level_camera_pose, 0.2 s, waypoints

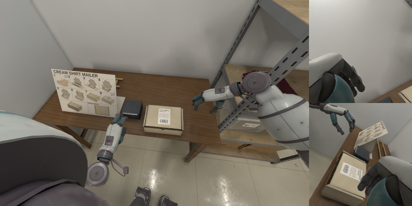R 268 545 361, -5 100 2, -95 -5 29, 60, tips 21 18 154, 30 98 155, 6 98 155. L -162 594 294, 13 64 76, -4 77 -64, 38, tips 22 -29 154, 30 -87 155, 6 -87 155. Base. Camera 755, 0 81 59, 100 0 0
R567636340495600502405495529060t500500500i500500500m500500500 L459648324513564576496577436038t500500500i500500500m500500500 B500500500

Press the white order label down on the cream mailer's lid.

R567636340495600502404495529060 L460648323513564576496577436037t500499499i500500499
